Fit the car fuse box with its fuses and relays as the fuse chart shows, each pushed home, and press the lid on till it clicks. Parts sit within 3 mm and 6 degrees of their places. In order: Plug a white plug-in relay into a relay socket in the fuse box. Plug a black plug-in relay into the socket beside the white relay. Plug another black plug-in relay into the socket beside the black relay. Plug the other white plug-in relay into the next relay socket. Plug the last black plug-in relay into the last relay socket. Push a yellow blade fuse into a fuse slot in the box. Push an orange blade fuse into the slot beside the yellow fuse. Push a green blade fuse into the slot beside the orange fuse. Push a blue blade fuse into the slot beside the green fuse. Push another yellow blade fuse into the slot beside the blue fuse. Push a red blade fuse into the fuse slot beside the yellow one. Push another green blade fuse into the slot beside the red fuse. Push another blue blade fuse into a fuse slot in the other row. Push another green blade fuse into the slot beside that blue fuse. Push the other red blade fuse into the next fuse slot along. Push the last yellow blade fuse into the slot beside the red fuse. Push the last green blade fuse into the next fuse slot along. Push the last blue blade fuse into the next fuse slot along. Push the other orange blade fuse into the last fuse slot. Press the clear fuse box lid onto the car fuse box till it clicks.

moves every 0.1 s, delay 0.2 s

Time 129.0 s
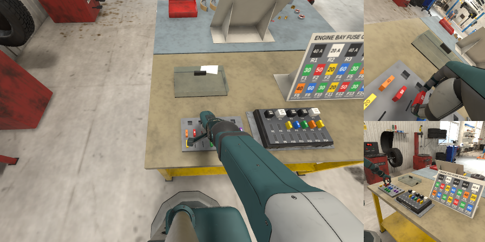C562 R524630318500600500496500600013t515527624i516566625m506544568e532529216 E588562

R501488505m500500497
R501496502
R500499500500500500500m500501498
hold
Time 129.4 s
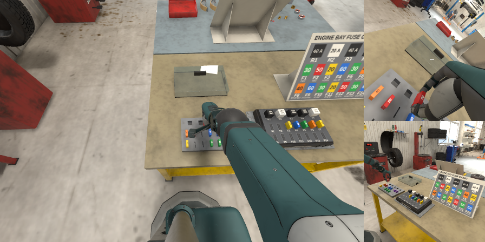C562 R525625319500600500496500600013t515527624i516566625m506544564e533529213 E588562

hold
hold
B502500500
B510500500
B521500500
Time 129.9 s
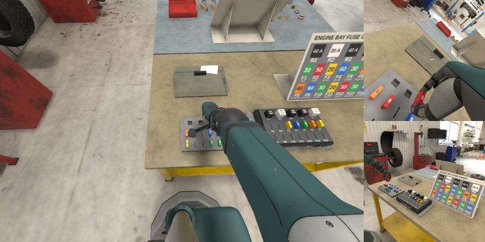C562 R525625319500600500496500600013t515527624i516566625m506545563e533529213 E588562

B533500500
B543500500
B552500500
B559500500
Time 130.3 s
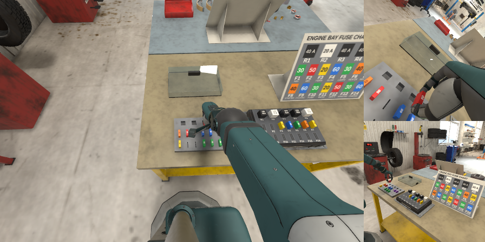C562 R525625319500600500496500600013t515527624i516566625m506545563e533529213 E588562

B564500500
B567500500
B567500500
B567500501
